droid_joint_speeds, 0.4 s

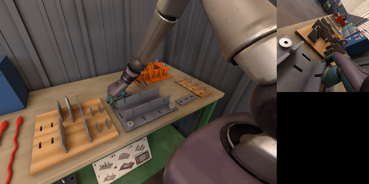R joints 9 56 12 93 -127 -36 38, 559 112 12, 19 0 -98, -1 100 0, 22, tips 14 26 124, 24 64 126, 6 63 125, -10 43 56, -22 42 51. Torso joints 770. Base. Camera 60 273 434, 71 -42 -56, -50 -87 1

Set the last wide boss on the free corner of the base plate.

[-0.20, 0.13, -0.26, -0.36, -0.21, -0.45, 0.53, 0.92, 0.000, 0.000, 0.000, 0.000, 0.000, 0.000, 0.000, 0.000, 0.000, 0.000, 0.000, 0.000, 0.000, 0.000, 0.000, 0.000, 0.000, 0.000, 0.000]
